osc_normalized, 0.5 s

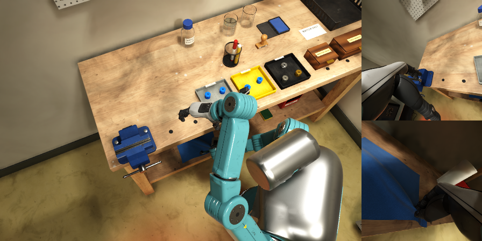R 475 -319 294, -2 -3 -100, 17 -98 3, 0, tips 14 38 125, 22 48 125, 5 48 125. L 509 -49 1146, 0 0 -100, -100 0 0, 96, tips 15 12 123, 21 -106 124, 4 -106 125. Camera 406 324 1919, 19 -41 -89, -93 -37 -3

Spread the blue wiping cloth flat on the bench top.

[-0.299, 0.405, 0.262, -0.019, 0.055, 0.086, 1.00, 0.000, 0.000, 0.000, 0.000, 0.000, 0.000, 0.000, 0.000, 0.000, 0.000, 0.000, 0.000, 0.000, 0.000, 0.000, -1.00, 0.000, 0.000, 0.000, 0.000, 0.000, 0.000, 0.000, 0.000, 0.000]
